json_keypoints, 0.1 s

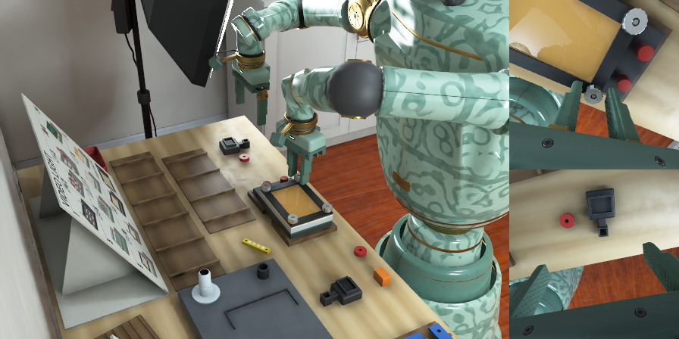R 347 -366 118, 1 0 -100, 2 -100 0, 110. L 334 -135 64, 0 0 -100, 24 -97 0, 28. Base. Camera 871 808 825, -34 -75 -57, -91 42 -1
{"right": {"points": [345.4, -366.1, 238.3, 345.1, -301.1, 118.3, 348.3, -431.1, 118.3]}, "left": {"points": [334.1, -135.8, 184.5, 340.1, -158.9, 64.4, 328.3, -111.9, 64.5]}, "base": [0.0, 0.0, 0.000]}

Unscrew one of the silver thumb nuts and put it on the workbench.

{"left": {"points": [333.7, -134.8, 185.0, 336.4, -161.1, 64.9, 331.2, -107.9, 65.1]}, "base": [0.2, 0.0, 0.000]}
